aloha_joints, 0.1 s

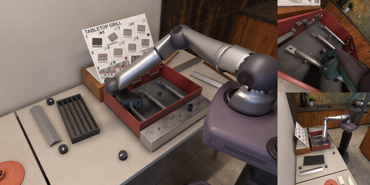R joints 30 95 57 76 -99 92 162, 536 -69 56, 0 1 -100, -38 -93 -1, 16, tips 14 32 124, 23 63 125, 5 63 125, -10 43 56, -22 41 51. Torso joints 869. Base. Camera 101 617 833, 39 -67 -64, -86 -51 1
[0.526, 1.656, 1.003, 1.333, -1.731, 1.604, 2.831, 0.17, 0.014, 0.032, 0.124, 0.023, 0.063, 0.125, 0.005, 0.063, 0.125, -0.010, 0.043, 0.056, -0.022, 0.041, 0.051, 0.869, 0.000, 0.000, 0.000]

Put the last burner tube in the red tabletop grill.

[0.528, 1.655, 1.003, 1.340, -1.730, 1.604, 2.837, 0.02, 0.016, 0.061, 0.112, 0.021, 0.048, 0.119, 0.005, 0.048, 0.118, -0.010, 0.043, 0.056, -0.021, 0.041, 0.052, 0.869, 0.000, 0.000, 0.000]
